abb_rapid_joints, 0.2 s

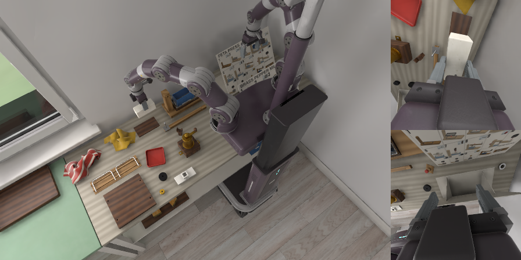R joints 6 2 20 120 0 38 -6, 352 -218 350, 0 0 -100, 0 -100 0, 94. L joints 28 42 33 57 0 47 62, 497 427 221, 1 1 -100, 100 1 1, 48. Torso joints 833. Base. Camera -404 583 1345, 45 -23 -86, -56 -82 -7
T_ROB_R: MoveAbsJ [5.9,2.3,20.2,120.0,-0.1,37.5,-5.9], vmax, fine, tool0;
T_ROB_R: g_MoveTo 94.0;
T_ROB_L: MoveAbsJ [28.4,41.8,33.3,56.9,-0.4,47.2,62.4], vmax, fine, tool0;
T_ROB_L: g_MoveTo 47.8;
Set_torso [832.6];
Set_base [0.0,0.0,0.0];

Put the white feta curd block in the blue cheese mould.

T_ROB_R: MoveAbsJ [6.0,2.3,20.2,120.1,0.0,37.4,-6.0], vmax, fine, tool0;
T_ROB_L: MoveAbsJ [25.2,33.4,34.8,63.1,-0.5,48.4,65.5], vmax, fine, tool0;
T_ROB_L: g_MoveTo 42.8;
